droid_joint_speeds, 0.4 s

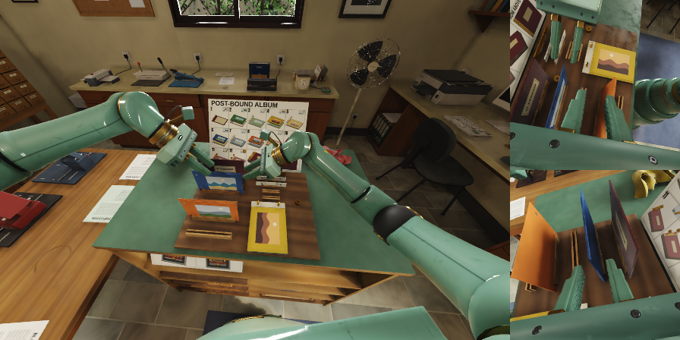R joints 47 23 -41 86 -124 78 -66, 532 -34 139, 16 77 -61, 98 -20 0, 31. L joints 88 39 -84 91 -87 81 -78, 479 83 230, -13 -61 -78, -98 20 0, 26. Torso joints 407. Base. Head -7 46. Camera 124 -10 570, 69 -8 -72, -12 -99 0

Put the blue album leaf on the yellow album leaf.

[-0.01, -0.16, -0.07, -0.18, -0.04, -0.13, -0.02, 0.71, 0.00, 0.00, 0.00, 0.00, 0.00, 0.00, 0.00, 0.77, 0.000, 0.000, 0.000, 0.000, 0.00, 0.00]
